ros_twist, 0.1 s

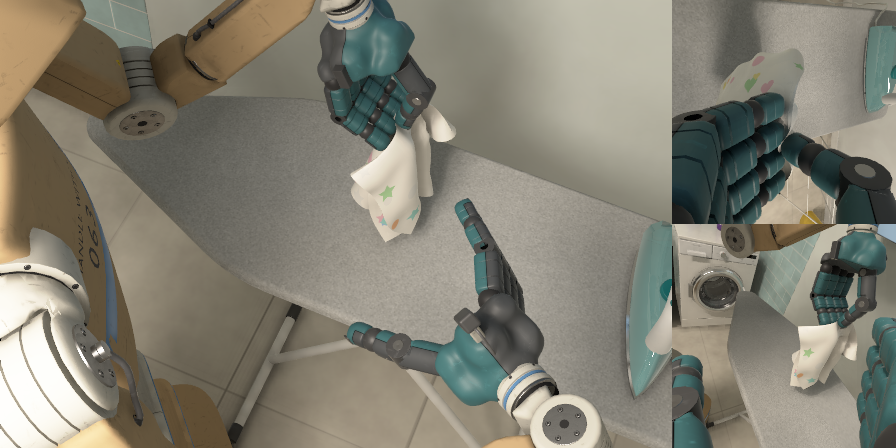R 460 -152 1205, -14 93 -34, 90 26 34, 156, tips 0 -96 181, 43 93 184, 14 93 184, -14 93 184, -43 93 184. L 555 129 1150, 31 -31 -90, 63 -65 43, 0, tips 0 11 178, 43 -10 183, 14 -10 183, -14 -10 183, -43 -10 183. Camera 113 -587 2240, 23 46 -86, 92 -38 5

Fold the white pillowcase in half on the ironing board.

right_twist: {linear: {x: 0.000, y: 0.000, z: 0.000}, angular: {x: 0.00, y: 0.00, z: 0.00}}
right_gripper: {position: 0.156}
right_thumb: {thumb_x: 0.000, thumb_y: 0.000, thumb_z: 0.000}
right_index: {index_x: 0.000, index_y: 0.000, index_z: 0.000}
right_middle: {middle_x: 0.000, middle_y: 0.000, middle_z: 0.000}
right_ring: {ring_x: 0.000, ring_y: 0.000, ring_z: 0.000}
right_little: {little_x: 0.000, little_y: 0.000, little_z: 0.000}
left_twist: {linear: {x: 0.000, y: 0.000, z: 0.000}, angular: {x: 0.00, y: 0.00, z: 0.00}}
left_gripper: {position: 0.000}
left_thumb: {thumb_x: 0.000, thumb_y: 0.000, thumb_z: 0.000}
left_index: {index_x: 0.000, index_y: 0.000, index_z: 0.000}
left_middle: {middle_x: 0.000, middle_y: 0.000, middle_z: 0.000}
left_ring: {ring_x: 0.000, ring_y: 0.000, ring_z: 0.000}
left_little: {little_x: 0.000, little_y: 0.000, little_z: 0.000}
